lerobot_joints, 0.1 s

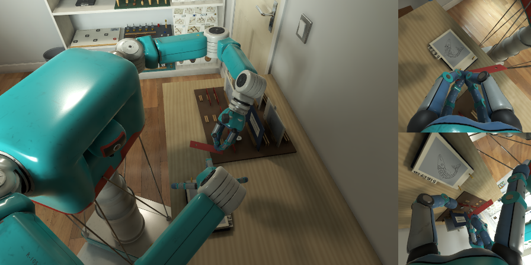R joints 78 39 -53 92 110 -82 -48, 434 -25 958, -26 52 -82, -35 74 58, 38, tips 0 -26 112, 94 0 110, 0 25 111, -96 0 108. L joints 76 59 -63 103 122 -71 87, 420 121 937, -24 -56 -79, -78 -37 50, 0, tips 0 5 122, 6 0 123, 0 -7 122, -7 0 123. Torso joints 363. Base. Camera 527 -369 1549, -22 64 -74, 94 33 0
{"right_j1.pos": 78.2, "right_j2.pos": 38.5, "right_j3.pos": -53.4, "right_j4.pos": 91.9, "right_j5.pos": 109.6, "right_j6.pos": -81.7, "right_j7.pos": -47.6, "right_grip.pos": 30, "right_thumb_x.pos": 0.0, "right_thumb_y.pos": -26.3, "right_thumb_z.pos": 111.8, "right_index_x.pos": 94.1, "right_index_y.pos": 0.0, "right_index_z.pos": 110.5, "right_middle_x.pos": 0.0, "right_middle_y.pos": 25.3, "right_middle_z.pos": 110.9, "right_ring_x.pos": -96.1, "right_ring_y.pos": 0.0, "right_ring_z.pos": 108.3, "left_j1.pos": 76.3, "left_j2.pos": 59.4, "left_j3.pos": -62.9, "left_j4.pos": 103.1, "left_j5.pos": 121.5, "left_j6.pos": -71.4, "left_j7.pos": 86.5, "left_grip.pos": 0, "left_thumb_x.pos": 0.0, "left_thumb_y.pos": 5.4, "left_thumb_z.pos": 121.8, "left_index_x.pos": 5.9, "left_index_y.pos": 0.0, "left_index_z.pos": 122.5, "left_middle_x.pos": 0.0, "left_middle_y.pos": -7.4, "left_middle_z.pos": 122.1, "left_ring_x.pos": -6.8, "left_ring_y.pos": 0.0, "left_ring_z.pos": 122.5, "t1.pos": 363.1, "forward.pos": 0.0, "left.pos": 0.0, "turn_left.pos": 0.0}

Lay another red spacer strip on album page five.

{"right_j1.pos": 78.3, "right_j2.pos": 38.6, "right_j3.pos": -53.4, "right_j4.pos": 92.0, "right_j5.pos": 109.6, "right_j6.pos": -81.7, "right_j7.pos": -47.4, "right_grip.pos": 29, "right_thumb_x.pos": 0.0, "right_thumb_y.pos": -29.3, "right_thumb_z.pos": 111.8, "right_index_x.pos": 96.1, "right_index_y.pos": 0.0, "right_index_z.pos": 108.5, "right_middle_x.pos": 0.0, "right_middle_y.pos": 24.3, "right_middle_z.pos": 110.9, "right_ring_x.pos": -97.1, "right_ring_y.pos": 0.0, "right_ring_z.pos": 108.3, "left_j1.pos": 73.0, "left_j2.pos": 56.1, "left_j3.pos": -61.9, "left_j4.pos": 104.0, "left_j5.pos": 119.4, "left_j6.pos": -57.1, "left_j7.pos": 97.0, "left_grip.pos": 0, "left_thumb_x.pos": 0.0, "left_thumb_y.pos": -16.0, "left_thumb_z.pos": 105.3, "left_index_x.pos": -25.0, "left_index_y.pos": 0.0, "left_index_z.pos": 94.7, "left_middle_x.pos": 0.0, "left_middle_y.pos": 22.5, "left_middle_z.pos": 96.2, "left_ring_x.pos": 25.2, "left_ring_y.pos": 0.0, "left_ring_z.pos": 94.1, "t1.pos": 363.1, "forward.pos": 0.0, "left.pos": 0.0, "turn_left.pos": 0.0}
